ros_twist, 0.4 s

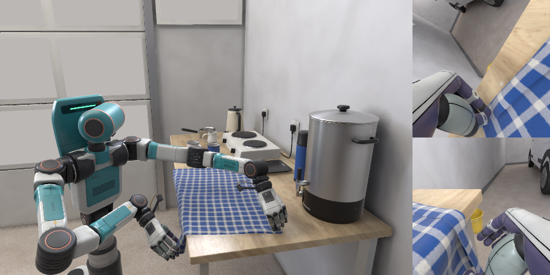R 513 3 822, 52 47 -71, 71 -71 5, 50, tips 15 15 122, 21 80 123, 4 80 123, -12 80 119, -28 82 106. L 808 211 895, 27 19 -94, -63 78 -2, 0, tips 14 -48 122, 22 -51 120, 4 -50 124, -12 -48 120, -28 -50 106. Camera 1087 -608 1478, -56 78 -28, 82 57 -2

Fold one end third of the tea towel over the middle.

right_twist: {linear: {x: 0.006, y: -0.003, z: 0.014}, angular: {x: 0.00, y: 0.00, z: 0.00}}
right_gripper: {position: 0.040}
right_thumb: {thumb_x: 0.000, thumb_y: 0.013, thumb_z: 0.000}
right_index: {index_x: 0.000, index_y: -0.015, index_z: 0.000}
right_middle: {middle_x: 0.000, middle_y: -0.015, middle_z: 0.000}
right_ring: {ring_x: 0.000, ring_y: -0.013, ring_z: 0.000}
right_little: {little_x: 0.000, little_y: -0.013, little_z: 0.003}
left_twist: {linear: {x: 0.000, y: 0.000, z: 0.000}, angular: {x: 0.00, y: 0.00, z: 0.00}}
left_gripper: {position: 0.000}
left_thumb: {thumb_x: 0.000, thumb_y: 0.000, thumb_z: 0.000}
left_index: {index_x: 0.000, index_y: 0.000, index_z: 0.000}
left_middle: {middle_x: 0.000, middle_y: 0.000, middle_z: 0.000}
left_ring: {ring_x: 0.000, ring_y: 0.000, ring_z: 0.000}
left_little: {little_x: 0.000, little_y: 0.000, little_z: 0.000}
